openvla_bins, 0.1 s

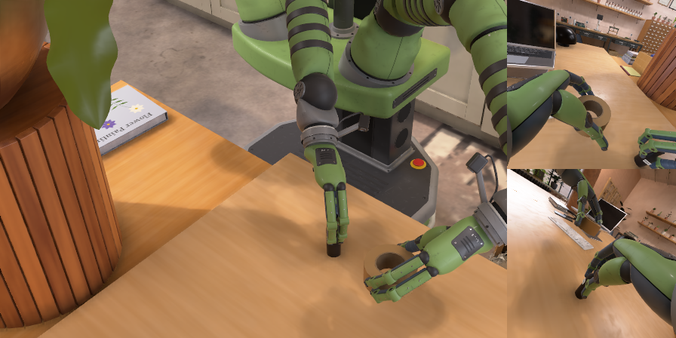R 142 111 1245, 7 95 30, -1 30 -95, 23, tips 15 24 147, 23 61 144, 6 62 144. L 207 147 1072, -58 35 74, 56 -48 67, 87, tips 15 11 145, 23 -91 144, 6 -92 144. Camera 946, -6 -76 -65

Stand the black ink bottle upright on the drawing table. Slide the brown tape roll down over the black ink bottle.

128 128 128 128 128 128 19 127 122 128 129 132 129 128 130 129 128 128 128 128 128 128 155 128 128 128 128 128 128 128 128 128
